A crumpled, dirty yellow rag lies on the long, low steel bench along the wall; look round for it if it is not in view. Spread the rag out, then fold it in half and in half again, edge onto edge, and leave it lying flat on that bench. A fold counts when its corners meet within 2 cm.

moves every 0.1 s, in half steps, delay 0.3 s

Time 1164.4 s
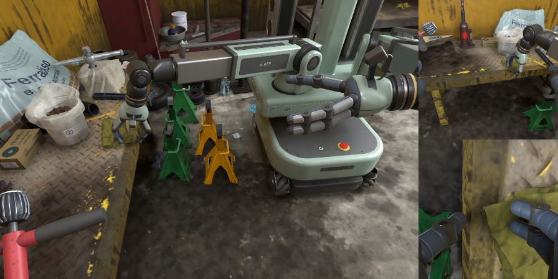C543 R425641408467594492408466479044t500469646i512530647m488530647e468587423 L536566348404518520520500598126t500575645i512426647m488426647e605562358

R515500502m500498499
R512500503
Ri500498499
R504500500
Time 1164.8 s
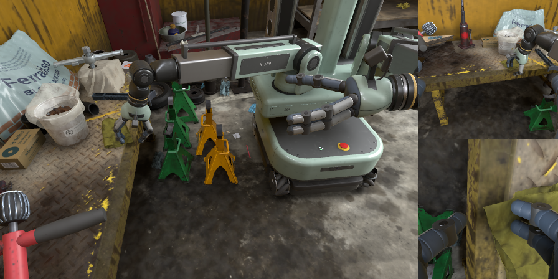C543 R427642408467594492408466479045t500469646i512531647m488531647e470587424 L536566348404518520520500598126t500575645i512426647m488426647e605562358

hold
Ri500498500m500500501
hold
Rt500506500i500494501m500495501
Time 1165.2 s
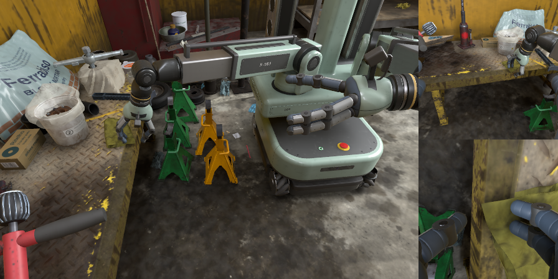C543 R428642409467594492408466479044t500469646i512530646m488530646e471587424 L536566348404518520520500598126t500575645i512426647m488426647e605562358

R501500498500500504500i500489501m500489500
R501500498498500508500t500506500m500493500
R501504498495500520500t500506500i500494500m500494500
R501506498492500533500t500502499i500498499m500498499
R503504499492500542500t500506499i500497499m500494499
R504502498490500545500t500502500m500496500
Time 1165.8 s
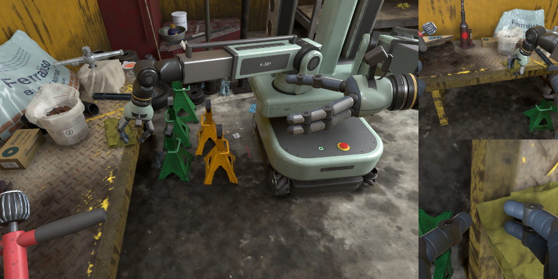C543 R428641409464593491409463480031t500475646i512522647m488524647e472588424 L536566348404518520520500598126t500575645i512426647m488426647e605562358

R506500497490500545500t500504499i500497499m500497499
R508500498490500541500t500507498i500494499m500495499
R510500499493500528500t500510497i500492498m500494498
R507500500495500516500t500507498i500494499
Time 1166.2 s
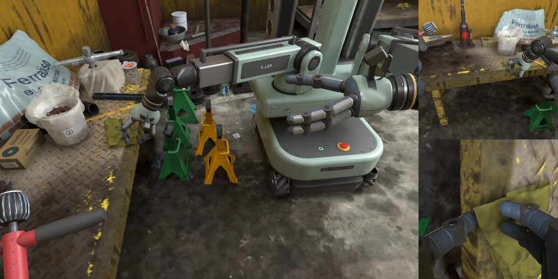C543 R428642408444582487420442482023t500480645i512520646m488520647e483593427 L536566348404518520520500598126t500575645i512426647m488426647e605562358

R503498499t500502500i500498500m500498500
Rt500499501m500500501
Ri500501501m500501501
Rt500499501
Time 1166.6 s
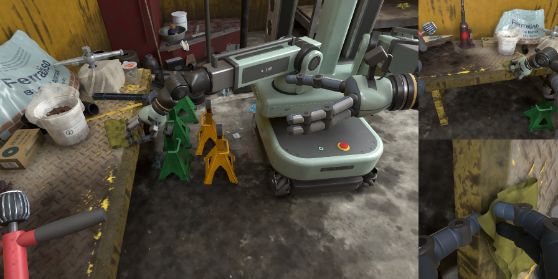C543 R429643408432571484430430485009t500487643i512513645m488515645e492599429 L536566348404518520520500598126t500575645i512426647m488426647e605562358

Rt500499501
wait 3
R500500500t500499500i500501500m500501500
R500502500t500496501i500504501m500504501
R498504499501500503500t500492501i500507501m500506501
R498502499500500504500t500492501i500508501m500507501
R498500499t500494500i500506500
hold
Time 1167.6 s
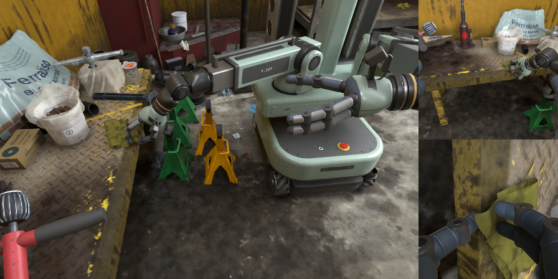C543 R429643408431571484431430485014t500484645i512515646m488516646e493600429 L536566348404518520520500598126t500575645i512426647m488426647e605562358

R500498500m500501500
hold
hold
R498490499
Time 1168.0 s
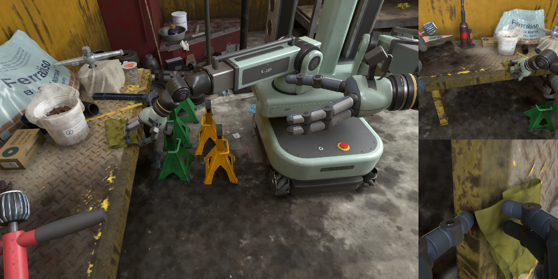C543 R428643408430570484432428485030t500476646i512523647m488523647e493601429 L536566348404518520520500598126t500575645i512426647m488426647e605562358

R498484499
R498476499
R498474499
R500474500499500502500
R500476500500500504500
R496478500499500506500
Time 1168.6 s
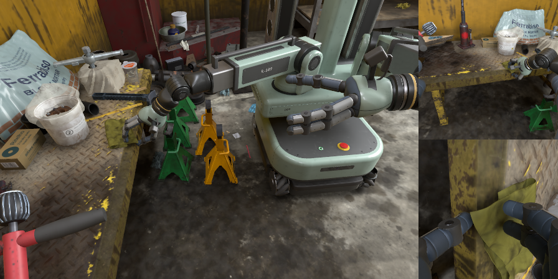C543 R428642408430570484432428485030t500476646i512523647m488523647e493600429 L536566348404518520520500598126t500575645i512426647m488426647e605562358

R492482498499500506500
R489488498
R487492499
hold
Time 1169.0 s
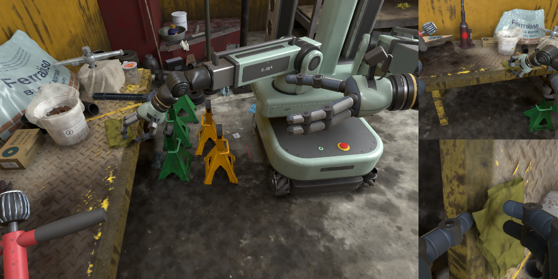C543 R427638408429568484433427485030t500476646i512523647m488523647e493597429 L536566348404518520520500598126t500575645i512426647m488426647e605562358

hold
hold
hold
R504500500t500505500i500495500m500495500
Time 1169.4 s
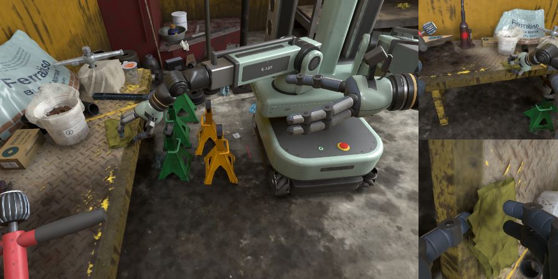C543 R425637407428567484434426486030t500476646i512523647m488523647e492597429 L536566348404518520520500598126t500575645i512426647m488426647e605562358

R506502501
R509504501t500505500i500495500m500495500
R508502502t500505500i500495500m500494500
R506502501t500505500i500495500m500494500
R506502501t500505500i500495500m500494500
